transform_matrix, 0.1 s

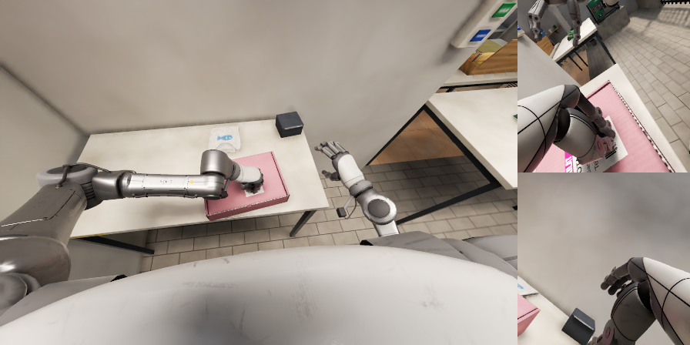R 444 -282 211, 72 19 -66, 64 17 75, 81, tips 11 2 134, 25 99 135, 7 99 135, -12 100 132. L 421 -25 88, 1 0 -100, -12 99 -1, 0, tips 17 -43 133, 25 -53 135, 7 -53 134, -11 -56 131. Base. Camera 120 -10 723, 51 -7 -86, -13 -99 0
right matrix: -0.256 0.643 0.722 0.444 0.967 0.168 0.193 -0.282 0.003 0.747 -0.665 0.211; gripper: 0.081; thumb: 0.011 0.002 0.134; index: 0.025 0.099 0.135; middle: 0.007 0.099 0.135; ring: -0.012 0.100 0.132
left matrix: -0.993 -0.122 0.005 0.421 -0.122 0.993 -0.005 -0.025 -0.005 -0.006 -1.000 0.088; gripper: 0.000; thumb: 0.017 -0.043 0.133; index: 0.025 -0.053 0.135; middle: 0.007 -0.053 0.134; ring: -0.011 -0.056 0.131
base: 0.000 0.000 0.000

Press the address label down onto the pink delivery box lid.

right matrix: -0.256 0.643 0.721 0.444 0.967 0.168 0.193 -0.282 0.003 0.747 -0.665 0.211; thumb: 0.010 0.002 0.134
left matrix: -0.993 -0.120 0.002 0.418 -0.120 0.993 -0.003 -0.025 -0.001 -0.003 -1.000 0.083; thumb: 0.018 -0.045 0.133; index: 0.026 -0.055 0.135; middle: 0.007 -0.053 0.135
